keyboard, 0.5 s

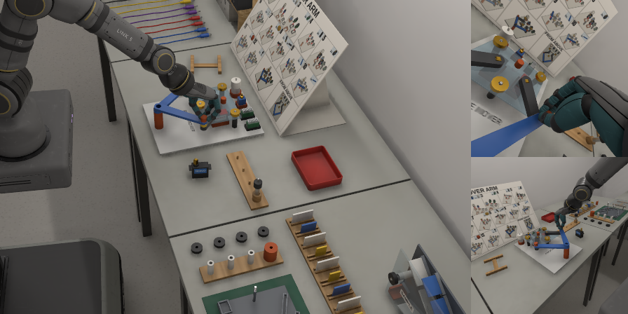R -41 1045 1190, 0 100 0, 99 0 16, 1, tips 13 34 103, 17 42 104, 3 51 105. Camera 1134, 3 71 71, 100 -4 0

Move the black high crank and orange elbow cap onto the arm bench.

> r3 x1 thumb 0 2 0 middle 1 -3 -1
